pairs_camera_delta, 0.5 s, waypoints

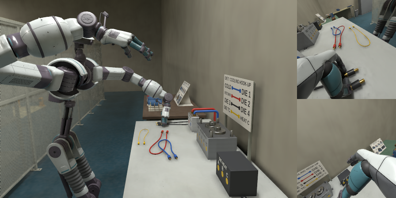R -44 -197 1012, 58 53 61, 67 12 -74, 119, tips 21 -14 152, 30 130 154, 6 130 155. L 124 235 2034, -18 94 29, -6 -30 95, 10, tips 24 -37 133, 26 -80 135, 9 -54 93. Base. Camera 619, -3 -98 -19

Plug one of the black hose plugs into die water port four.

R: position x=+0 y=+1 z=+0 rotation rx=+0.1 ry=+0.1 rz=+0.2 | L: position x=-1 y=+1 z=+0 grip=-7 thumb thumb_x=+0 thumb_y=-5 thumb_z=+0 index index_x=+0 index_y=+6 index_z=+0 middle middle_x=+1 middle_y=+0 middle_z=+0 | base forward=+0 left=+0 turn_left=+0.0
